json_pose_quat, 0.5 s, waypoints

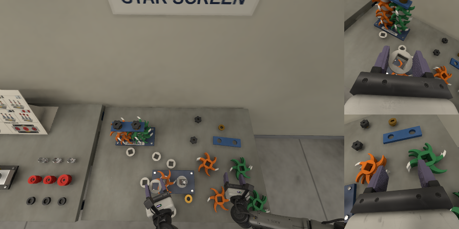R 231 -315 95, 88 -11 -45, -12 -99 0, 67. L 196 68 258, 83 32 -45, 36 -93 0, 51. Base. Head 0 66. Camera 219 0 918, 41 0 -91, 0 -100 0
{"right": {"position": [0.231, -0.315, 0.095], "rotation": [0.033, 0.851, -0.053, 0.521], "gripper": 0.067}, "left": {"position": [0.196, 0.068, 0.258], "rotation": [0.097, -0.839, -0.155, -0.513], "gripper": 0.051}, "base": [0.000, 0.000, 0.000], "head": [0.002, 1.152]}

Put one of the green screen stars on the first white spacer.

{"right": {"position": [0.281, -0.389, 0.097], "rotation": [0.037, 0.850, -0.060, 0.522]}, "left": {"position": [0.212, 0.044, 0.250], "rotation": [0.099, -0.838, -0.159, -0.513], "gripper": 0.043}, "head": [0.003, 1.152]}
